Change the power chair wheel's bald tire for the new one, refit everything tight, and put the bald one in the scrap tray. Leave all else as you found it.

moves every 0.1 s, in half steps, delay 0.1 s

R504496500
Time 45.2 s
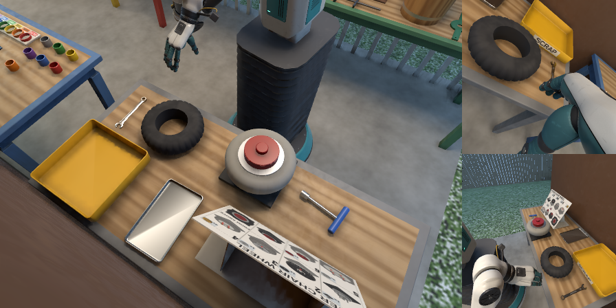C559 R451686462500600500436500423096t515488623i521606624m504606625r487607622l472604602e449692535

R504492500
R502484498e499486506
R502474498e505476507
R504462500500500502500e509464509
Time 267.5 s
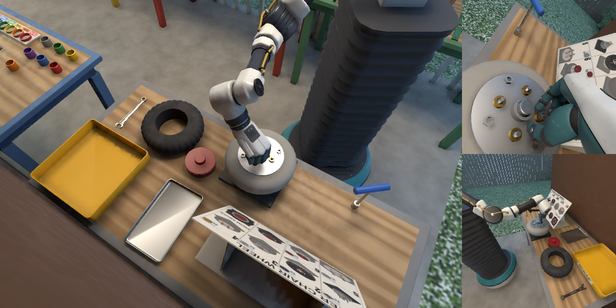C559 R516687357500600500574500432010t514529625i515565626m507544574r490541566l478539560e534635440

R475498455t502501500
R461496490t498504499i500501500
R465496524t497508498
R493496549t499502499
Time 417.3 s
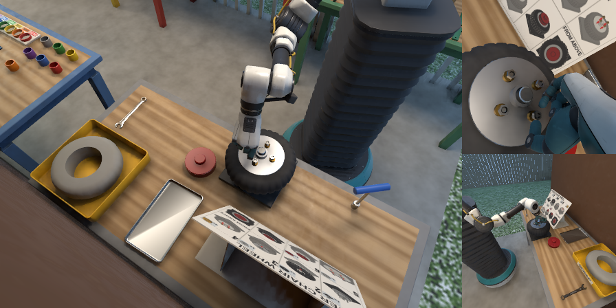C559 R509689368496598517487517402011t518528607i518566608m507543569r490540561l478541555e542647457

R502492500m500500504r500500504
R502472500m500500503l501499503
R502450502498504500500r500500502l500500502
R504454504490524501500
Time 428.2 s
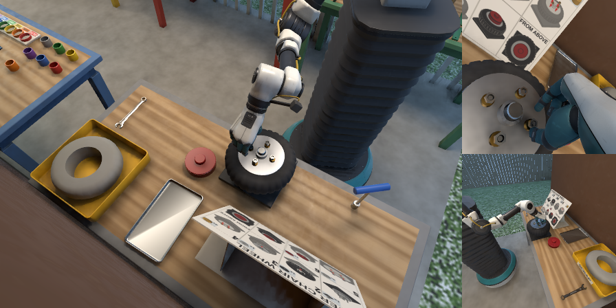C559 R511687365500600500447500415012t513526624i515564625m506543574r490540566l478539560e548652462

R503494545
R464496538t500501500
R451500505
R465508470
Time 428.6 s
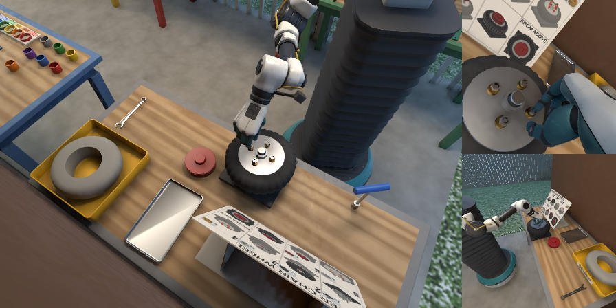C559 R508686371500600500447500415009t515530624i515564625m506543574r490540566l478539560e542650468

R507502453
R544496463
R557494498
R543494529t507507499
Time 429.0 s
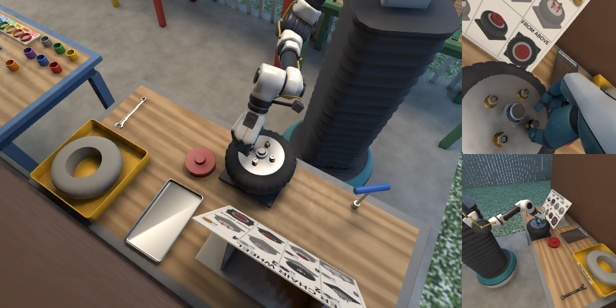C559 R513686365500600500447500415011t513527625i515564625m506543574r490540566l478539560e549653461

R499500546t502503500
R459500540
R447498504i500499500
R456498475i499494499
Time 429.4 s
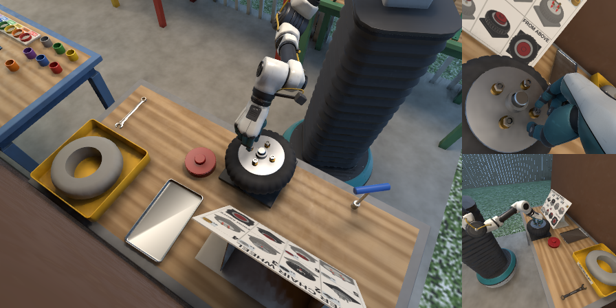C559 R508687370500600500447500415010t515530624i515566626m506543574r490540566l478539560e543650468

R501492454
R542496462
R555498496
R545498529t510504500
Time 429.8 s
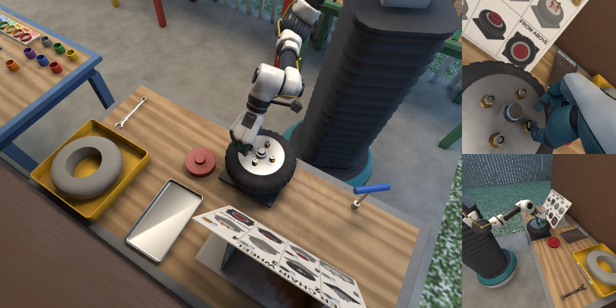C559 R513687366500600500447500415011t514528625i515564625m506543574r490540566l478539560e549653461

R503500549
R465500542t501501500
R451500507
R463500474t499500500i500492499
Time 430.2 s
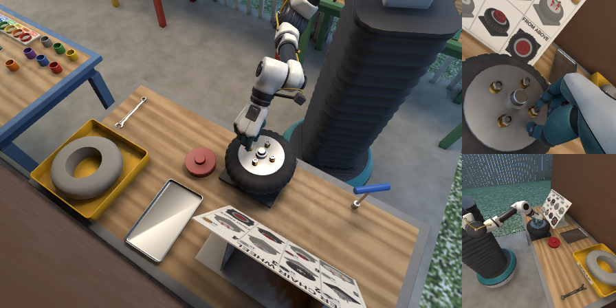C559 R508688371500600500447500415010t516530625i515566626m506543574r490540566l478539560e543650468

R505494454
R544498463i500499500
R555496496
R539494528t507506500i500501500
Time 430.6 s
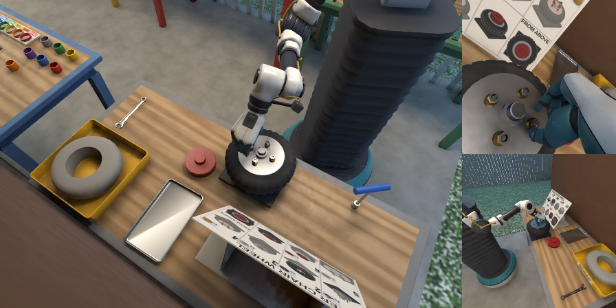C559 R513687365500600500447500415011t513527625i515564626m506543574r490540566l478539560e549653461

R495496548
R459496540t501501500
R449498508
R460498476i499493498
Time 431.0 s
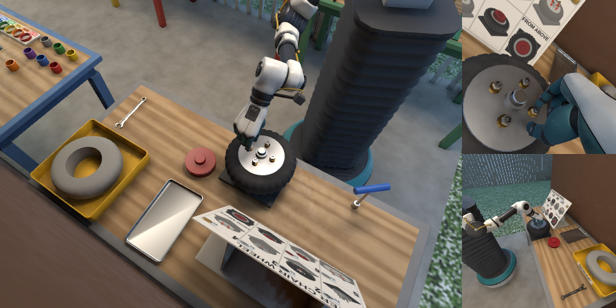C559 R508687371500600500447500415010t516530625i515566626m506543574r490540566l478539560e543650469

R507492456
R546494463i500499500
R557496498t502500500
R543494531t506504499
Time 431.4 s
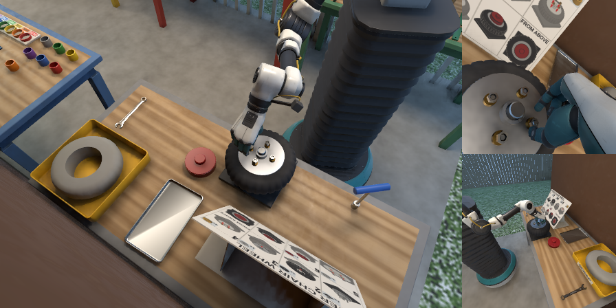C559 R513687367500600500447500415010t515528625i515564626m506543574r490540566l478539560e549653462

R499498548
R459498540
R445500508
R450502480t499500500
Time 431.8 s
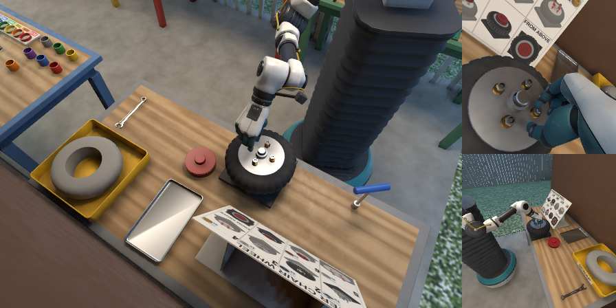C559 R508687371500600500447500415010t516529624i516567626m506543574r490540566l478539560e542650469

R499496458i499497499
R538494462
R535496492
R512496519t505505500
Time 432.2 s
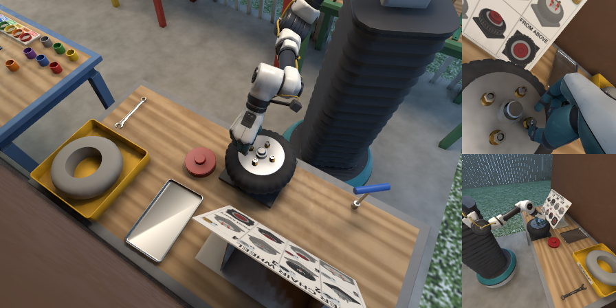C559 R510687366500600500447500415013t512525625i515564625m506543574r490540566l478539560e547652462

R497498524t504505500
Rt501502500
hold
Rt499499500
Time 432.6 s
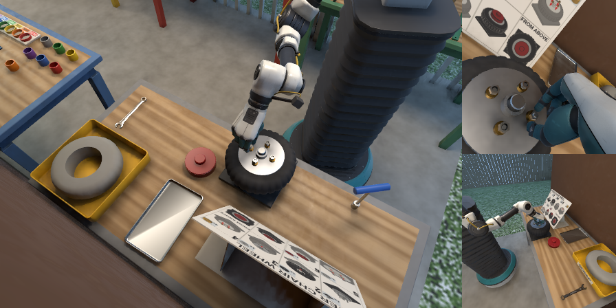C559 R509687368500600500447500415008t515530624i515564625m506543574r490540566l478539560e545651465

R508496501
R524494505t500499500
R533494510
R506496523
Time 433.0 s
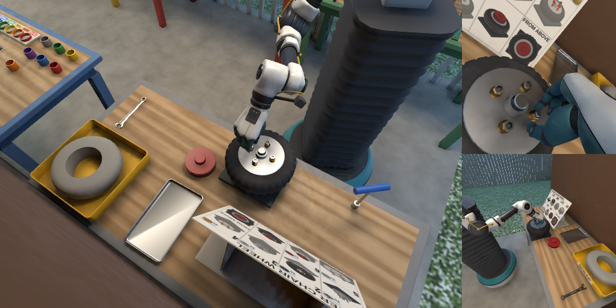C559 R513687369500600500447500415011t515529624i515567626m506543574r490540566l478539560e547653466

R471498529
R455500505i501493499
R465500472i501491498
R505496456i500498500
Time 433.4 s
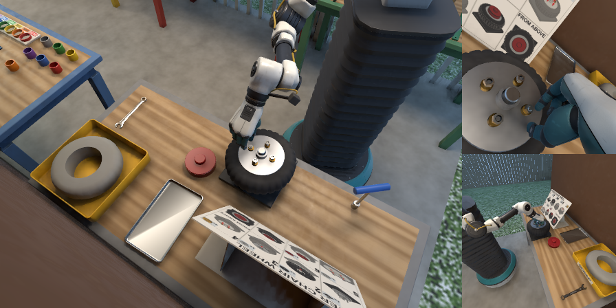C559 R506687368501600500447500415009t515529624i516563625m506543574r490540566l478539560e543650466

R542496462
R553496496
R537494528t504506499i500501500
R495498548t501502500
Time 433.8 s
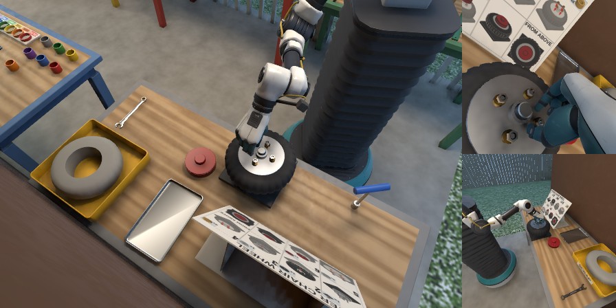C559 R514687368500600500447500415010t515529624i515564626m506543574r490540566l478539560e549653465

R464496538
R467496508
R492498479i499492499
R507494473
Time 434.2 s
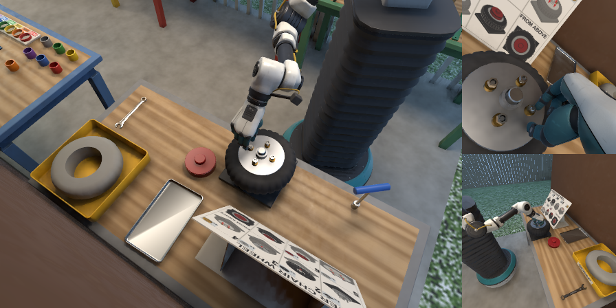C559 R509687369501600500447500415010t515529625i515565626m506543574r490540566l478539560e545651466

Ri500499500
R504496498
hold
R504498502
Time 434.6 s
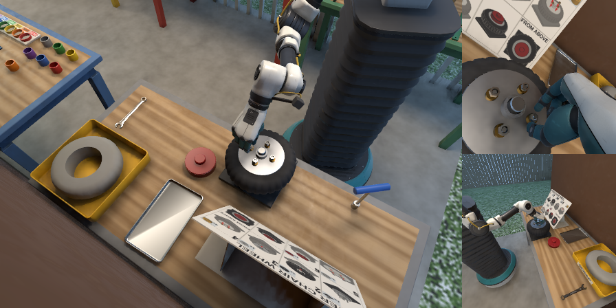C559 R510687368500600500447500415009t515529625i515564626m506543574r490540566l478539560e546651464

R521496506
R533494512
R503496525
R465500528
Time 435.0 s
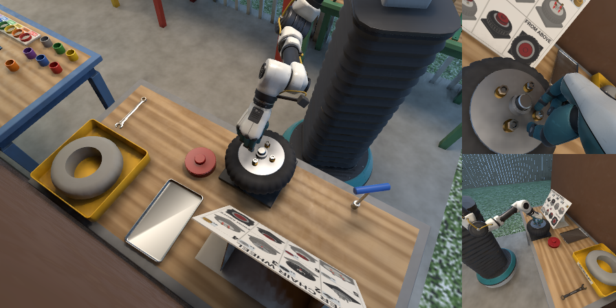C559 R513686370500600499447499415011t515529625i516568626m506543574r490540566l478539560e546652468

R451500503
R467498468i500494499
R507494453i500498500
R539494460
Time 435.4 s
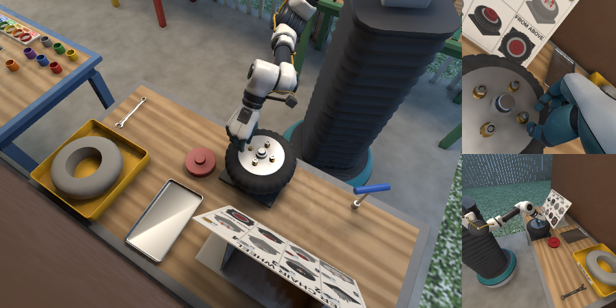C559 R506687366501600500447500415010t512528625i515564626m506543574r490540566l478539560e545650462

R535496492i500501500
R514498520t508508499
R499502526t504507499
R497498512t501502500
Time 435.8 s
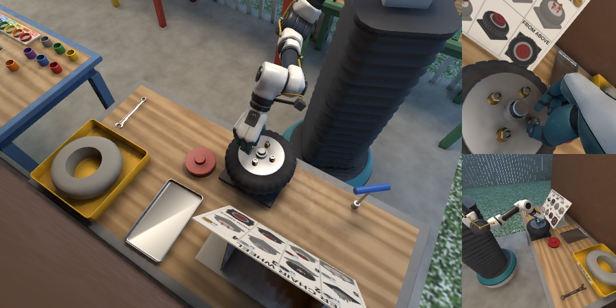C559 R510687367500600500447500415008t516531624i515564626m506543574r490540566l478539560e546652464

hold
Rt499499500
R504492500t499499500
R502476498
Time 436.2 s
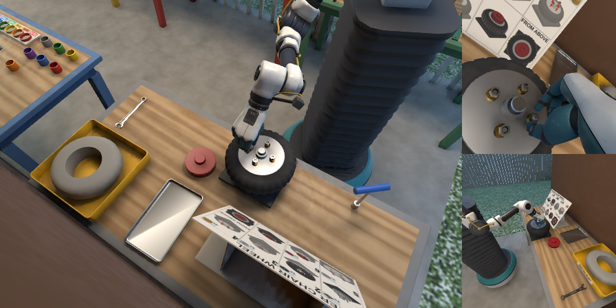C559 R510687367500600500447500415009t515530624i515564626m506543574r490540566l478539560e546651464

R504460496
R530464481
R560480466
R579492454
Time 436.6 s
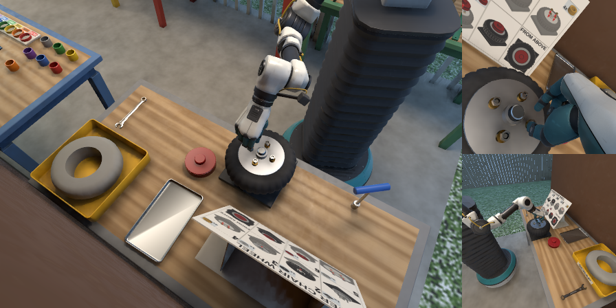C559 R518681362500600500447500415009t515530624i515564626m506543574r490540566l478539560e550653459

R576496452
R548498469
hold
R500498502
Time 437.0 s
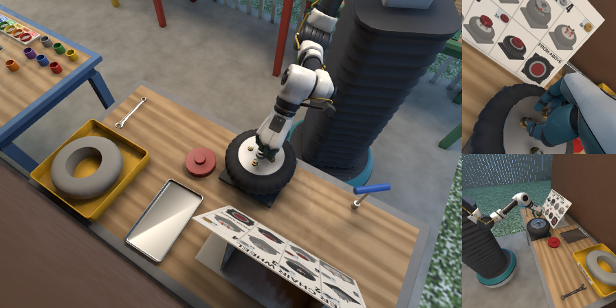C559 R526681357500600500447500415009t515530624i515564626m506543574r490540566l478539560e561656451

hold
hold
hold
R504506500
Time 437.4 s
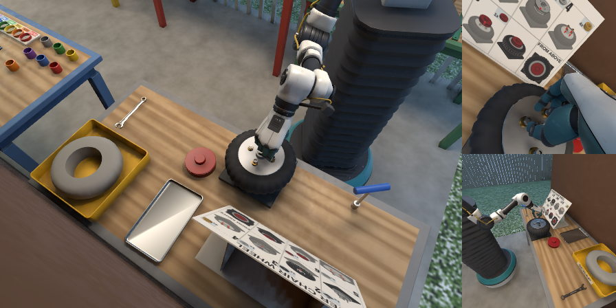C559 R526681357500600500447500415009t515530624i515564626m506543574r490540566l478539560e561656451

R504516502
R502520504
R506516505
R523510509
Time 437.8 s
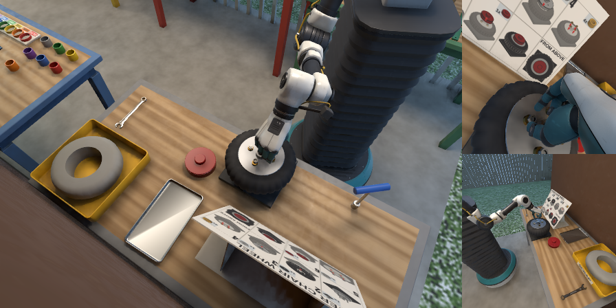C559 R526685357500600500447500415009t515530624i515564626m506543574r490540566l478539560e562657452

R535504512
R504498523
R465498528
R447496504i499499499
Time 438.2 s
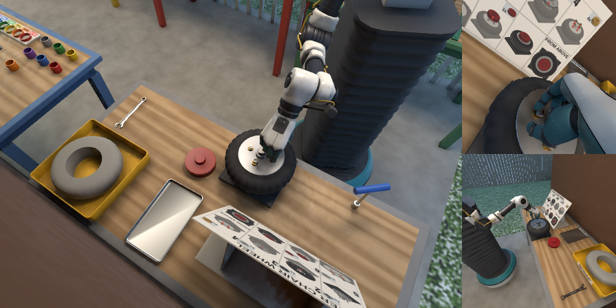C559 R525686361500600500447500415011t515530624i516568626m506543574r490540566l478539560e561657456

R457498473i499493498
R503494454
R544498463i500499500
R559496498
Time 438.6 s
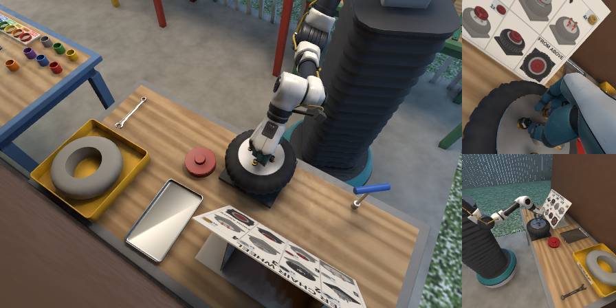C559 R524686355500600501447501415012t506526624i515564625m506543574r490540566l478539560e563656449

R549494530t511504500
R503496545
R462498538t501501500
R449500504i499500500
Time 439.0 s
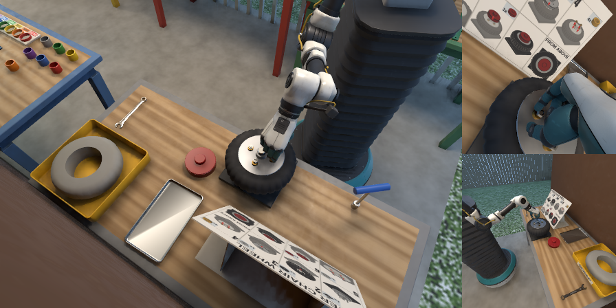C559 R526686361500600500447500415011t516529624i515568626m506543574r490540566l478539560e561657456

R462504476i499494499
R507496456
R544494463
R555492498
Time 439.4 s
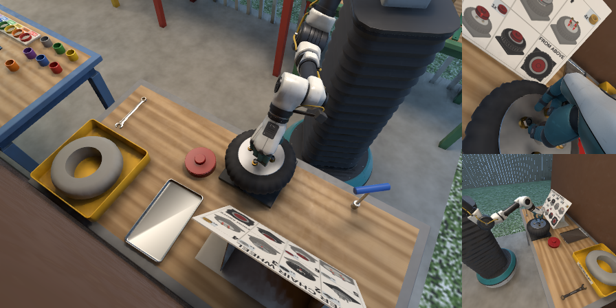C559 R527686354501600500447500415014t511525625i515564625m506543574r490540566l478539560e563656449

R541492531t509506499
R499496548t503503499
R459496540t500501500
R445498506
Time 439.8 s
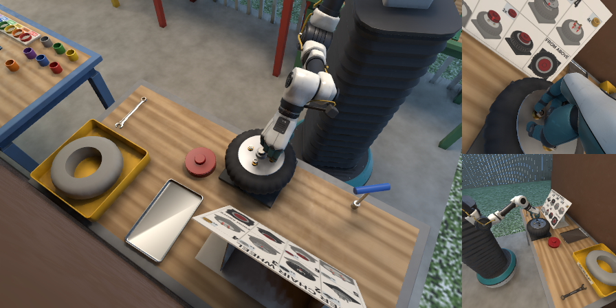C559 R527685360500600499447499415009t516530624i516565625m506543574r490540566l478539560e561657456

R458506475i499499500
R503498452
R543494456
R555496494
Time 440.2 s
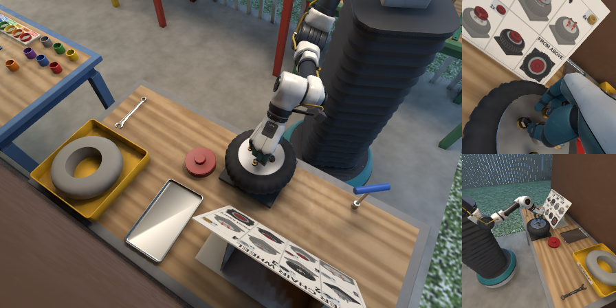C559 R526686354500600501447501415015t505524625i515564626m506543574r490540566l478539560e562655449

R547496529t511504500
R503500547t507505499
R460502538t502501500
R447502504t499500500
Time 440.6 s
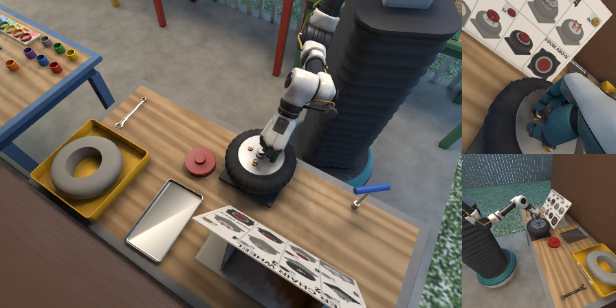C559 R527686360500600499447499415011t516530624i515569626m506543574r490540566l478539560e561657456

R461502474t499499500
R505494454
R545496459
R555498494t502502500
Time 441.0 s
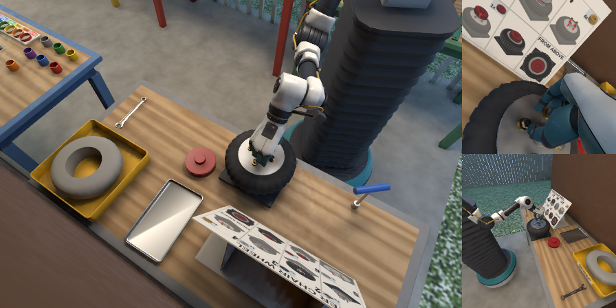C559 R524687354500600501447501415014t505525624i515564626m506543574r490540566l478539560e563655449

R547498527t511506501
R503498547t506506500
R463498540t501502500
R451498507
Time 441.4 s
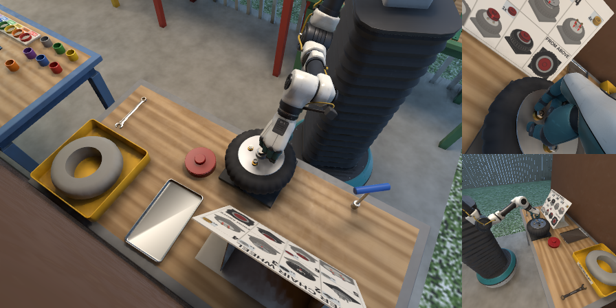C559 R527687360500600499447499415011t516530625i515569626m506543574r490540566l478539560e561657456

R462502478t499499500i500495499
R505496458
R545498461
R557496496
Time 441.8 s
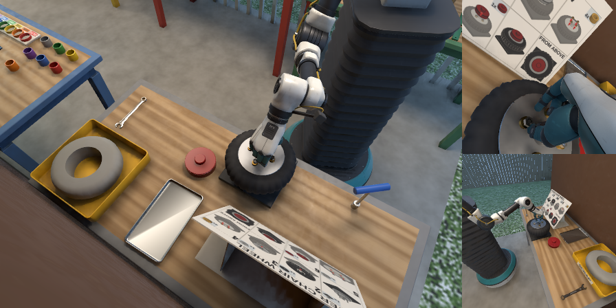C559 R525688355500600501447501415014t506524625i515564625m506543574r490540566l478539560e563656449

R547494529t510506500
R501496548
R459498540t501501500
R447498506
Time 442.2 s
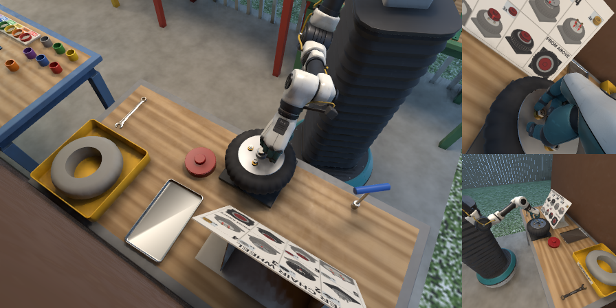C559 R527687360500600499447499415012t516530625i516570627m506543574r490540566l478539560e562658456

R458498477
R507490456
R549492461
R559494494t502502499
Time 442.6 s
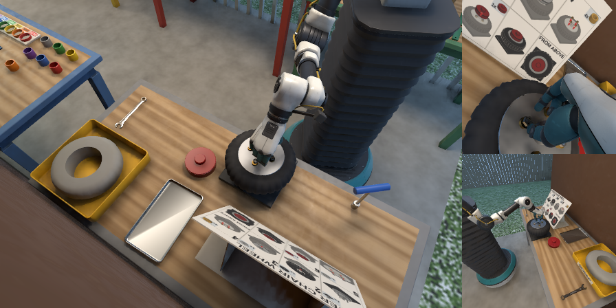C559 R525687355501600500447501415016t510523625i515564625m506543574r490540566l478539560e563656449

R541494531t505508499
R497498548t501503499
R463498540
R469498507t500499500
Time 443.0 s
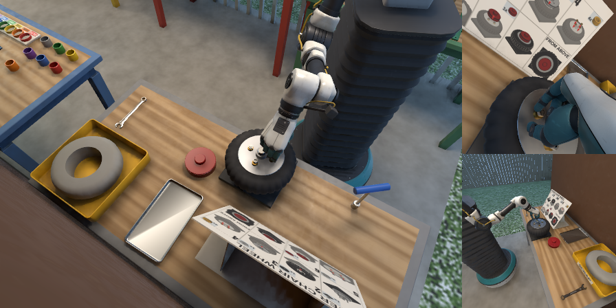C559 R526687361500600500447500415011t515530624i515569626m506543574r490540566l478539560e562658457

R492500481t500499500
R509494475i500496499
hold
Ri500499500
